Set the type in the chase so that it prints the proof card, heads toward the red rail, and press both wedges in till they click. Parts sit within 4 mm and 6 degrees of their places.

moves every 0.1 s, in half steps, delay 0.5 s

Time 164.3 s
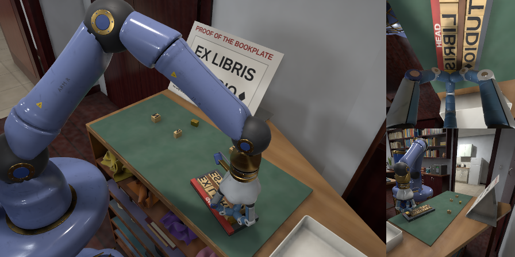C538 R529646353500600499600500498003t500488631i508504630m493504630e464544381

R467498619500536500500e456504559
R468500617500536500500e458506553
R469500618503536501500e461510550
R471498618503536501500
R473500619500536500500
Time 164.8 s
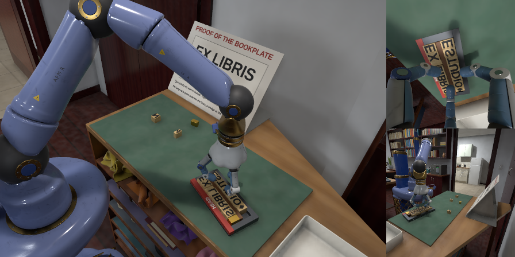C538 R523643378500600499596500472040t500472633i524514633m476514633e454541391

R474500616500534500500
R473502617502536499500
R468502617502536499500
R468504610500534500500
R472510600502530499500
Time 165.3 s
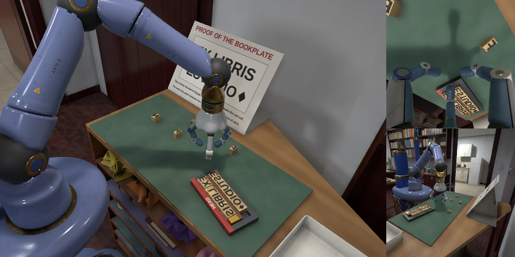C538 R514643410499600499581500442040t500472633i524514633m476514633e443543405

R480516579503524501500e485534535
R485518555503516501500
R492516532502510499500
hold
hold
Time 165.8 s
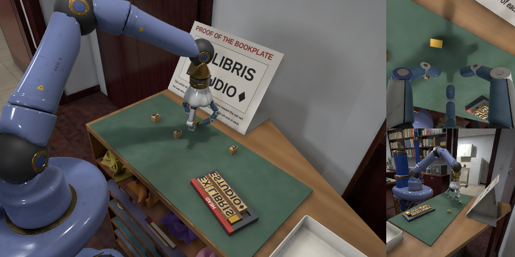C538 R506644440500600498559499419040t500472633i524514633m476514633e435551418

hold
R500500500
hold
R502508499500502500500
R503522501500506500500
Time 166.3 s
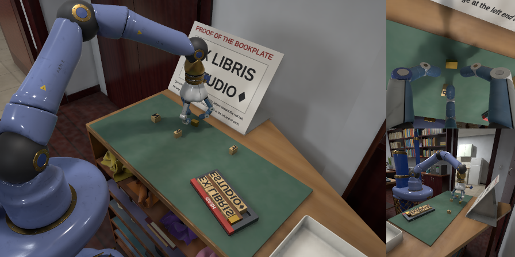C538 R504647451500600499550500413040t500472633i524514633m476514633e433557424

R503528501500508500500
R502526499
R502516499t500507500i496497500m505497500
R502510499
R500504500i496497500
Rt500500499i495497500m505497500
